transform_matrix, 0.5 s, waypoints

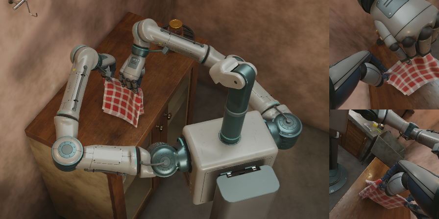R 429 208 1066, 0 0 -100, -73 69 0, 0, tips 16 41 122, 21 57 122, 4 52 125, -13 49 120, -28 65 107. L 510 293 1064, 0 0 -100, -73 68 0, 0, tips 16 -42 122, 21 -56 121, 4 -53 123, -13 -48 119, -28 -50 106. Camera -656 421 2358, 59 -18 -79, -27 -96 1
right matrix: -0.686 -0.728 0.000 0.429 -0.728 0.686 0.005 0.208 -0.003 0.004 -1.000 1.066; gripper: 0.000; thumb: 0.016 0.041 0.122; index: 0.021 0.057 0.122; middle: 0.004 0.052 0.125; ring: -0.013 0.049 0.120; little: -0.028 0.065 0.107
left matrix: -0.685 -0.729 -0.003 0.510 -0.729 0.685 0.003 0.293 0.000 0.004 -1.000 1.064; gripper: 0.000; thumb: 0.016 -0.042 0.122; index: 0.021 -0.056 0.121; middle: 0.004 -0.053 0.123; ring: -0.013 -0.048 0.119; little: -0.028 -0.050 0.106

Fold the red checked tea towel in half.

right matrix: -0.685 -0.728 0.000 0.452 -0.728 0.685 0.004 0.187 -0.003 0.003 -1.000 1.050; thumb: 0.017 0.061 0.114; index: 0.020 0.051 0.120; middle: 0.005 0.043 0.120; ring: -0.013 0.048 0.120; little: -0.028 0.064 0.107
left matrix: -0.684 -0.729 0.000 0.533 -0.729 0.684 0.002 0.271 -0.001 0.002 -1.000 1.050; thumb: 0.018 -0.061 0.113; index: 0.020 -0.045 0.117; middle: 0.005 -0.048 0.121; little: -0.028 -0.050 0.107
